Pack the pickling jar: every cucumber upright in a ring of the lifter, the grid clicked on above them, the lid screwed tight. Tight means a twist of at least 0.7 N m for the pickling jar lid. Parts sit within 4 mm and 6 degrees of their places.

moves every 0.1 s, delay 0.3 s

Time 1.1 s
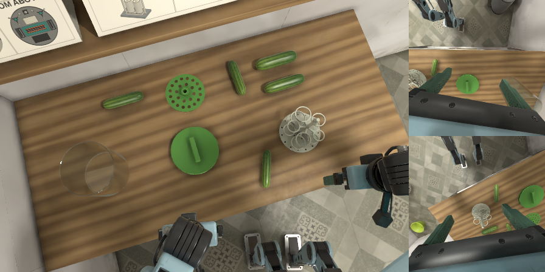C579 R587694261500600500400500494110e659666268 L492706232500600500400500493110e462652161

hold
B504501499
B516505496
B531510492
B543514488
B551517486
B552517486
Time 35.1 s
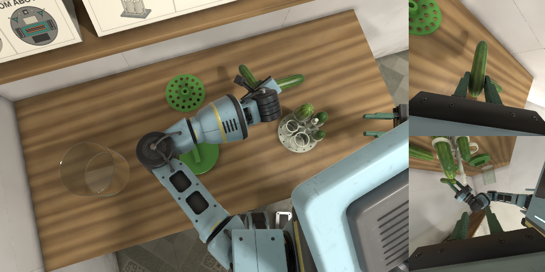C579 R611717300401514507493500400037e723716245 L544749339506585553573460555031e471704278

L522482477482483473500
L523483477481483474500
L523484477479484475500
L523486477478485476500
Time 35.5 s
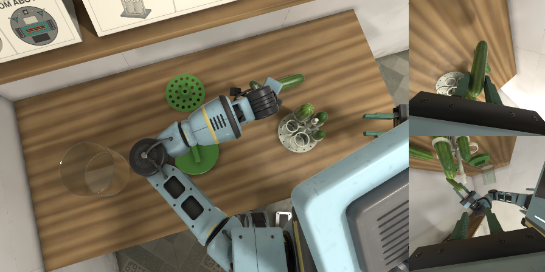C579 R611717300401514507493500400037e723717245 L552739328532587537538453580031e467705275

L523488478479487478500
L524490480480488481500e500507496
L523494482483491485500
L522499484487494489500
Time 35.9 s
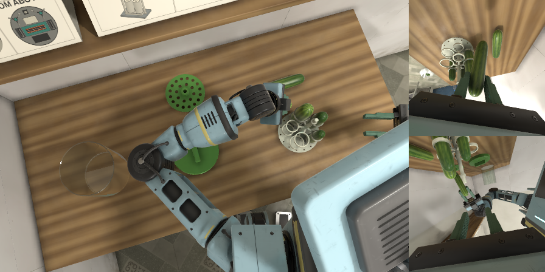C579 R611717300401514507493500400037e723717245 L562733318556580520502474597031e466708272

L521505489492496494500
L518508494497498497500
L510506497
hold
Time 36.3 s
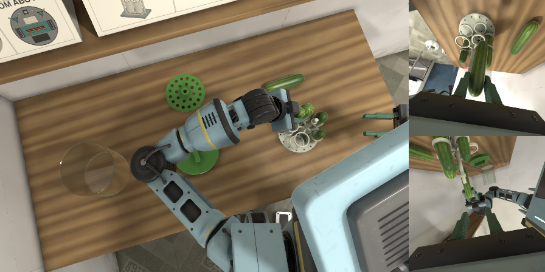C579 R611717300401514507493500400037e723716245 L572731311569571510487498599031e467712271

hold
hold
L500505500
L501511500
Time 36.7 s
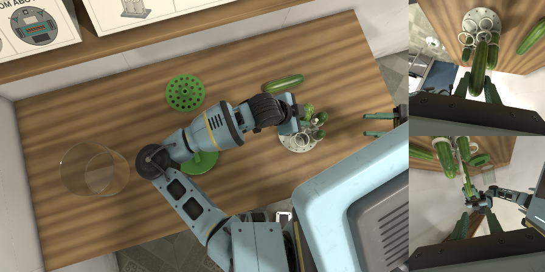C579 R611717300401514507493500400037e723716245 L576733309570570510486500599031e469714273

L500517500
L500521500
L499526500
L499530500
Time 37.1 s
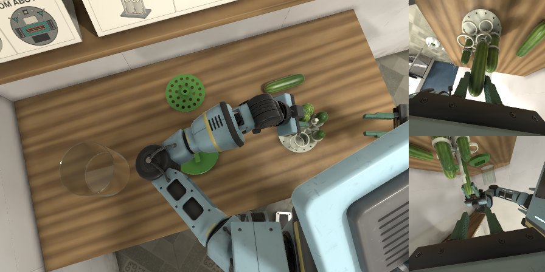C579 R611717300401514507493500400037e723716245 L576736309570570510486500599031e469715272

L499533500
L499532500
L500524499
L500515499
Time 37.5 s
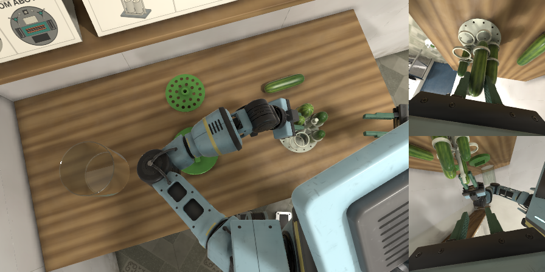C579 R611717300401514507493500400037e723716245 L576747309570570510487500599031e469720269

L501507499
L501503500500500500515
L500501500500500500510
hold
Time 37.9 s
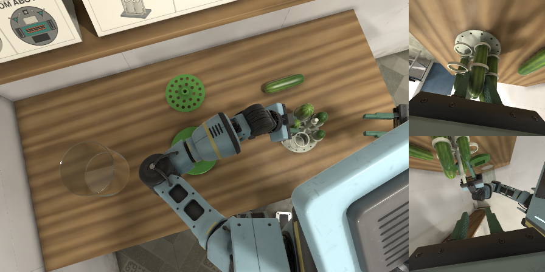C579 R611717300401514507493500400037e723716245 L575758309570570510486500599031e470725266

hold
hold
hold
hold
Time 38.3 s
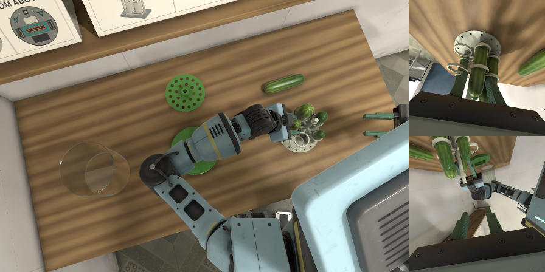C579 R611717300401514507493500400037e723716245 L576758309570570510486500599041e470725266

L490489498500500500518
L480479498499499500500e483482494
L476474503492492499500
L478477509485484497500
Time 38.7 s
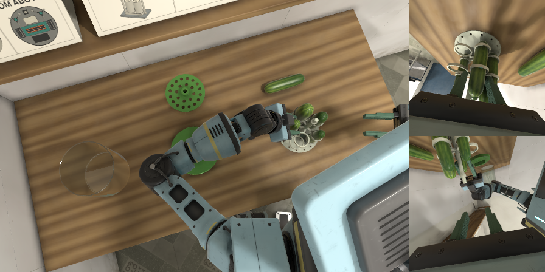C579 R611717300401514507493500400037e723716245 L575758309570570510486500599041e470725266

L482483515478476495500
L487493517473471493500
L492498517472470493500
L493501517472470493500
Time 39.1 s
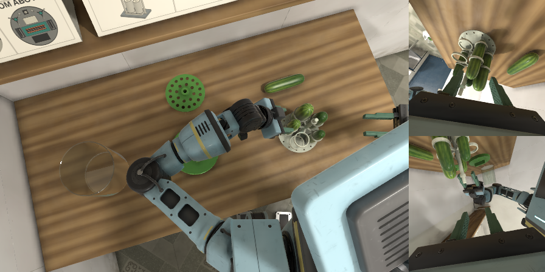C579 R611717300401514507493500400037e723716245 L565747311570570511470515594059e463718264

L494503517471470492500
L495504517471470492500
L497505517471470492500e503501503
L497506518470470491500e503501504
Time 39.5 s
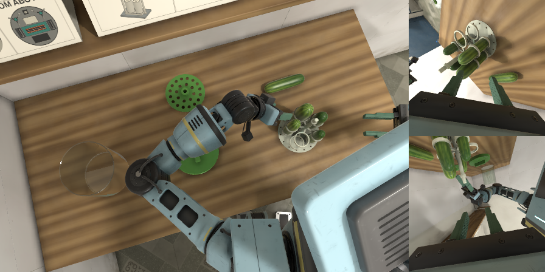C579 R611717300401514507493500400037e723716245 L561747319572568514438554557059e462718263

L497507518470471491500
L498508517471471491500
L499508518471471490500
L499510518470471490500
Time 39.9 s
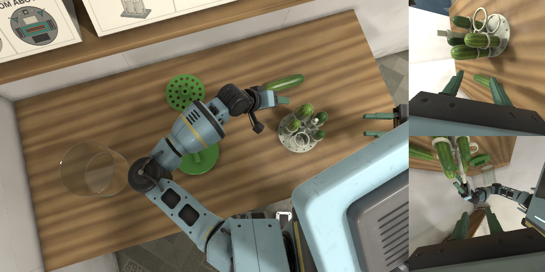C579 R611717300401514507493500400037e723716245 L560749327574566516434575497059e464719264

L499510517470472490500
L499511517470472489500
L500513518470472489500
L501514518470473489500e509504507
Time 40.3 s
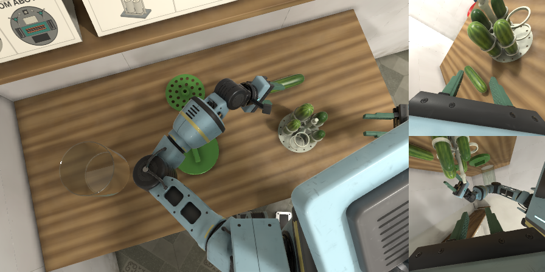C579 R611717300401514507493500400037e723716245 L559753334575563519458568440059e467721266

L501514517472475490500
L501514515475477491500
L501514513479481492500
L502514512483485493500
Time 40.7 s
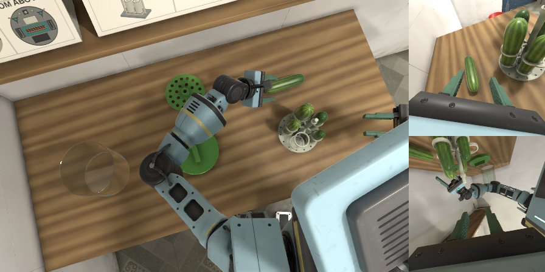C579 R611717300401514507493500400037e723716245 L560758341576561522494540409059e470724268

L504516510488490495500
L505516508493494497500
L503510505497497499500
hold
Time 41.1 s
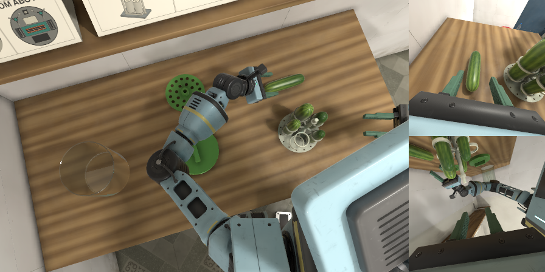C579 R611717300401514507493500400037e723716245 L561765347577559524527504404059e475727270

hold
hold
L503510501
L506520503
L509524502
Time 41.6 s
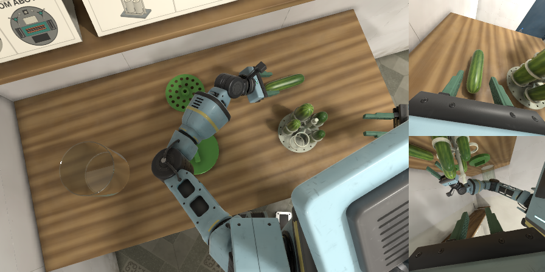C579 R611717300401514507493500400037e723716245 L562769349577559524530500405059e478729271

L508521502
L505515502
L502510501
L502505501
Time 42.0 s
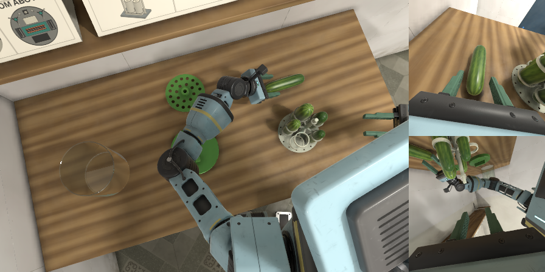C579 R611717300401514507493500400037e723716245 L564775350577559524530500405059e481732272

hold
hold
L500500500500500500472
hold
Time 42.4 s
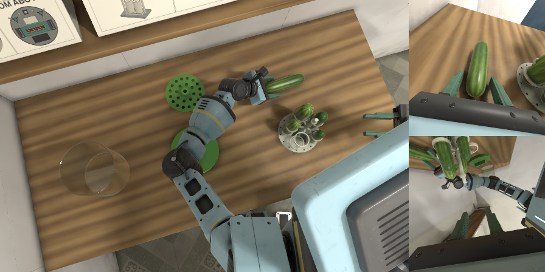C579 R611717300401514507493500400037e723716245 L566780350577559524530500405059e484734272

hold
hold
hold
hold
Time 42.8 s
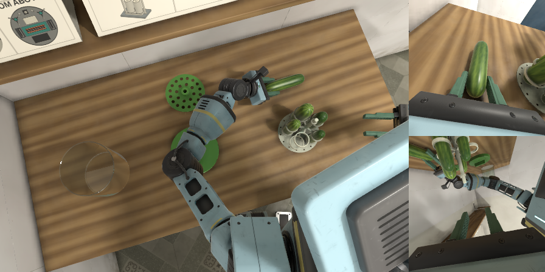C579 R611717300401514507493500400037e723716245 L566780350577559524530500405040e484734272

L503485501
L508470502502500501504e493485507
L516458500507502504500
L523454493512504507500
L524450487519505510500
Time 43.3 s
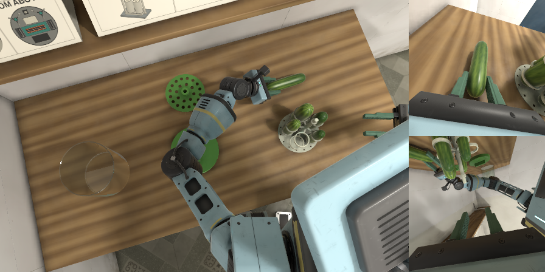C579 R611717300401514507493500400037e723716245 L566779350577559524530500405039e484734272

L521450482523506513500
L517454477524508516500
L515457474525510519500
L515460471524511522500e503477514
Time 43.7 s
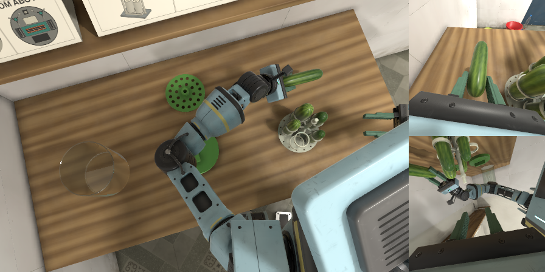C579 R611717300401514507493500400037e723716245 L576756347571562534523525406039e480724276

L514460469523511524500e509473519
L512463468522512526500e514471521
L511466467521514528500e520467523
L509468466518515529500e525461524
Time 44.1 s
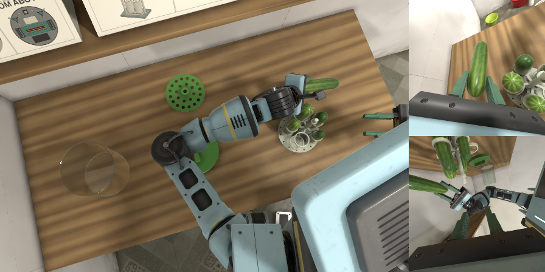C579 R611717300401514507493500400037e723716245 L581740337559566547501557418039e479715281

L507471464516516531500e531457523
L506475464513517534500e537453522
L505478464511518535500e542451518
L503483464507519536500e543453513
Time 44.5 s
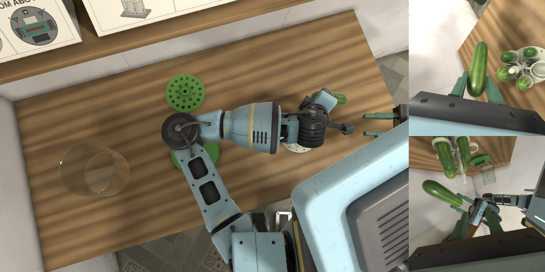C579 R611717300401514507493500400037e723717245 L586723321539570559455571446039e487701290

L500490466504520537500e542449506
L496503471500519535500e534445499
L492515478497516530500e525457496
L489525489496512521500e515483497
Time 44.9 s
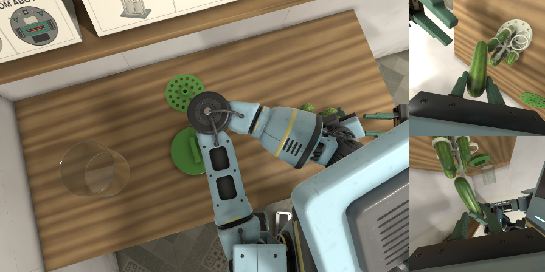C579 R611717300401514507493500400037e723717245 L587715305518576563413542475039e503681298

L489529497497507513500e505505502
L490527502498504506500e499512502
L492522504499502503500e496512502
L496511503
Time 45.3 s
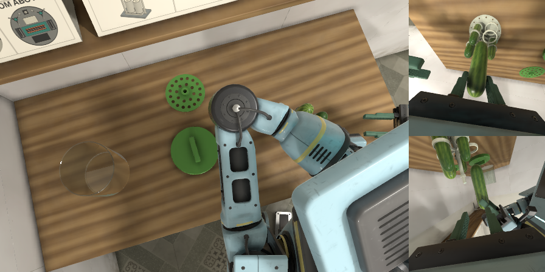C579 R611717299401514507493500400037e723717245 L584722298501580559400504495039e514664297

L499503501
hold
L500500500
L500501500
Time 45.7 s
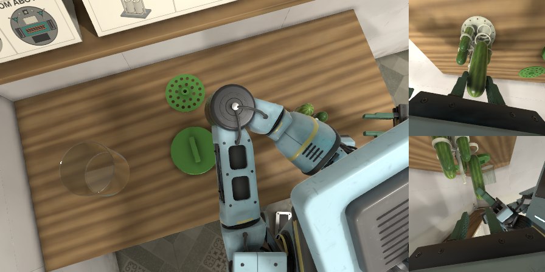C579 R611717300401514507493500400037e723717245 L581730299499581558400500497039e513669298

L500504500
L500509500
L499515500
L499521499
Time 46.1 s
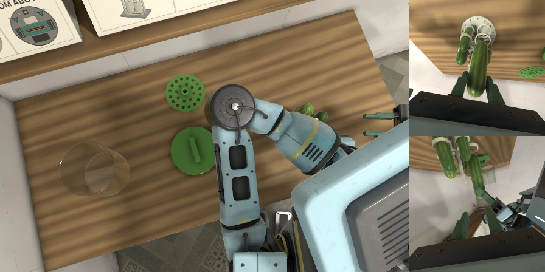C579 R611717300401514507493500400037e723717245 L581730299499581558400500497039e513669298

L500527500
L500531501e507518502
L500533501e506518502
L500532500500500500500e506519502
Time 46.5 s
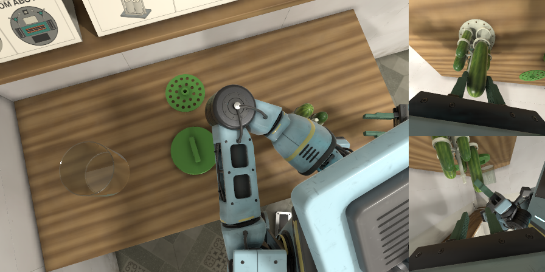C579 R611717300401514507493500400037e723717245 L581737299498581558400500497039e514673299

L500524499
L501514499
L501507499
L500504500500500500514
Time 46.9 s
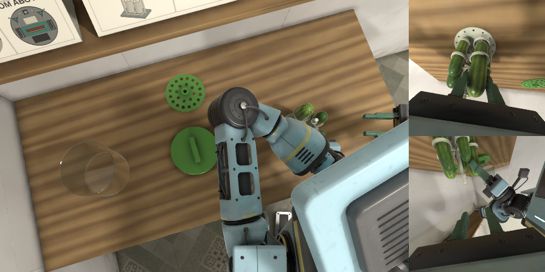C579 R611717300401514507493500400037e723717245 L581752299498581559400500497039e516682300

L500501500500500500510
L500500500
L500500500
hold
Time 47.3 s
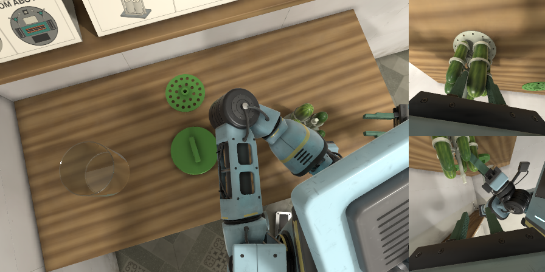C579 R611717300401514507493500400037e723717245 L581755299498581559400500497048e517685300

hold
hold
hold
hold
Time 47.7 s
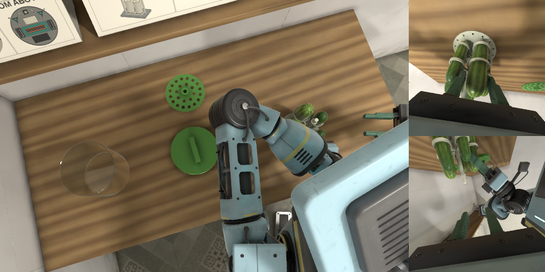C579 R611717300401514507493500400037e723717245 L581755299498581559400500497049e517685300

R516500504 L500489492
R533500509 L501477486500500500488
R538500510 L502466491499500500500e501479498
R534501509 L503462501498499500500e496473497
R530501509 L504462513498498500500
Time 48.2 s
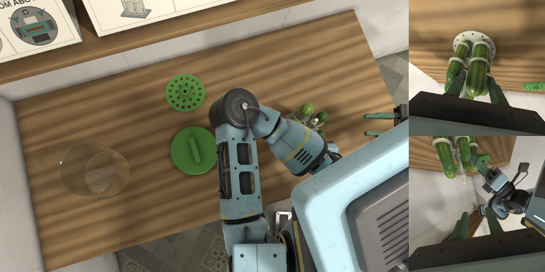C579 R613717300401514507493500400037e724716244 L581754298498581559400500497049e517684300

R524501507 L506468520497498500500
R513500503 L506474523497499500500
R504500501 L505480522497499500500
L504489519498499500500
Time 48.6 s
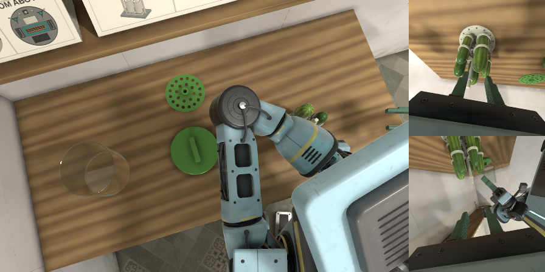C579 R628718304401514507493500400037e727712237 L582738298498582557400500496037e516675299

L504496515499499500500
L502499509
L501500503
hold
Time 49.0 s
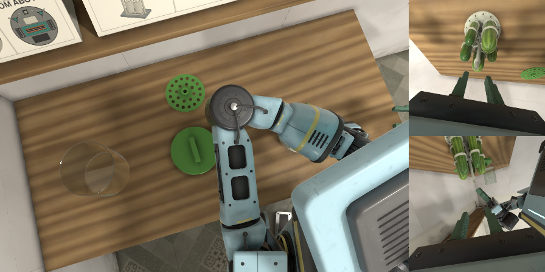C579 R632718305401514507493500400037e728711236 L585729307497585553400500494037e513671298

hold
L500509500
L500517500e504507501
L500521500e503509502
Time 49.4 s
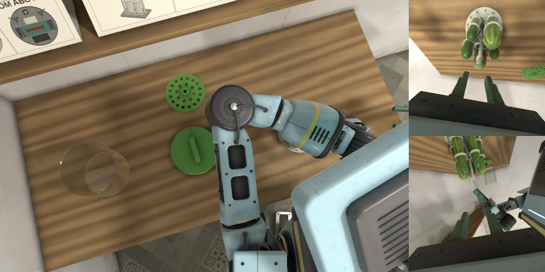C579 R632718305401514507493500400037e728711236 L585729309496585553400500494037e513671298

L500519500e502510502
L500516500
L500510500
L500507500
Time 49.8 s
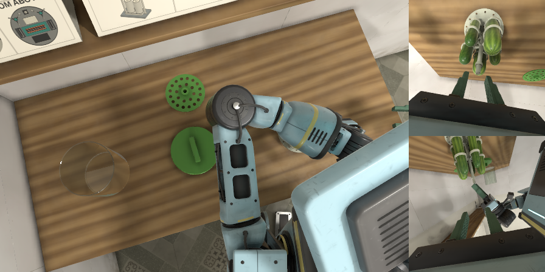C579 R632718305401514507493500400037e728711236 L585736309496585553400500494037e514673299

L500503500
hold
hold
L500500500500500500463
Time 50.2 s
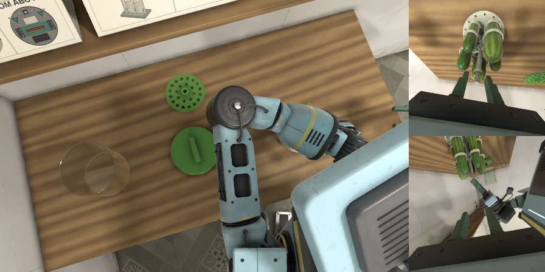C579 R632718305401514507493500400037e728711236 L585740310497585553400500494037e514677299

hold
hold
hold
hold
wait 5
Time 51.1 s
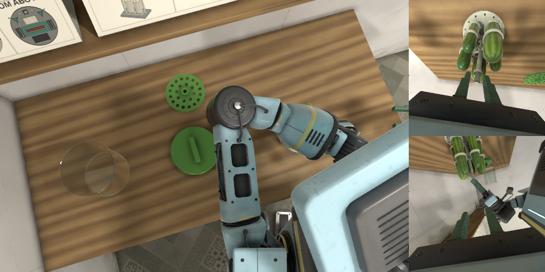C579 R632718305401514507493500400037e728711236 L585741309497585553400500494022e514677299

hold
hold
L500493500
L500486500
L497478503
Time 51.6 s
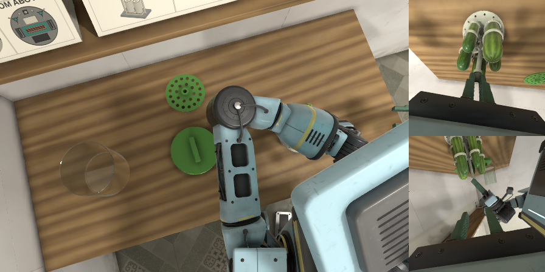C579 R632718305401514507493500400037e728711236 L585741309496585553400500493011e515677299

L492473505
L485470507e481482493
L479470509e474482491
L472470508e468483488
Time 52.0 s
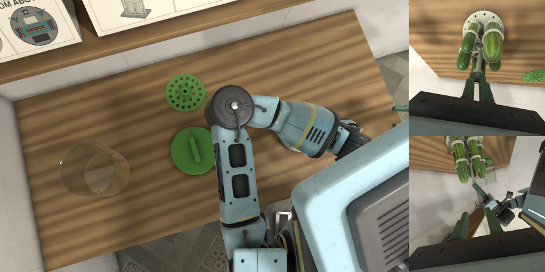C579 R632718305401514507493500400037e728711236 L584735310496585552400500494011e513675299

L467470506e463485485
L463469505e460486481
L461471503e458488478
L460475501e458492476
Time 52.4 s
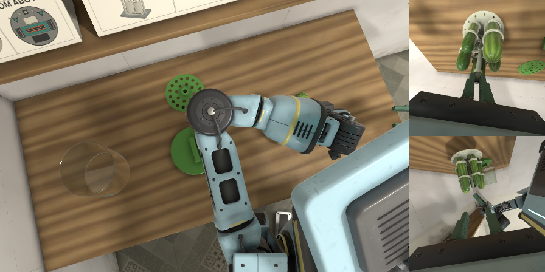C579 R632718305401514507493500400037e728711236 L576724313497585552400500494011e502668295

L460476499e461494474
L459478498e461496471
L457480498e460501469
L456482496e462505466
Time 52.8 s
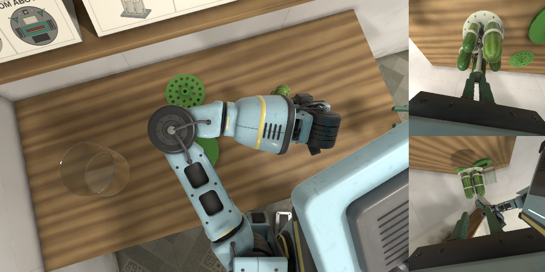C579 R632718305401514507493500400037e728711236 L557711315497585552400500494011e484663286

L455482495e463506461
L456483494e468505461
L457485494e470509461
L456486493e472512459
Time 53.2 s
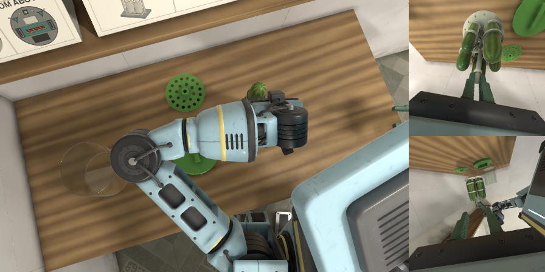C579 R632717305401514507493500400037e728711236 L538704314497585553400500494011e466664273

L454486492e475513457
L454487491
L455487491
L456487491
